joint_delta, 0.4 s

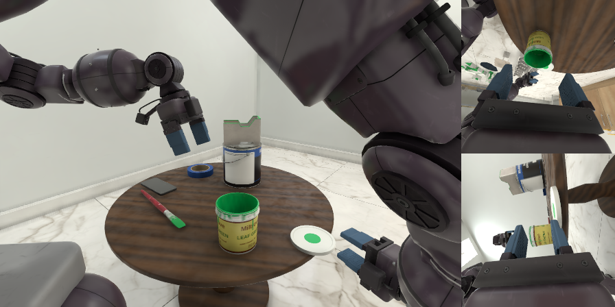R joints 10 36 8 46 -8 82 -55, 351 -560 465, 90 43 0, 0 1 -100, 43. L joints 95 14 -74 98 58 -77 -14, 474 -222 671, -14 -31 -94, 90 -43 0, 84. Torso joints 59. Camera -69 -290 816, 95 -4 -30, -4 -100 -2

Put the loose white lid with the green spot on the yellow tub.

R581480479370481553472494 L500500500501500500501500
